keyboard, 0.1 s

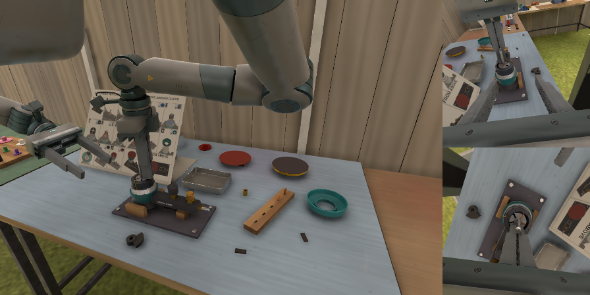R -202 318 536, 0 100 1, 8 -1 100, 2. L -351 301 553, 84 40 -36, -39 -1 -92, 78. Base. Camera 431, -1 42 91, 100 2 0

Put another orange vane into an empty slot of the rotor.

R> z14
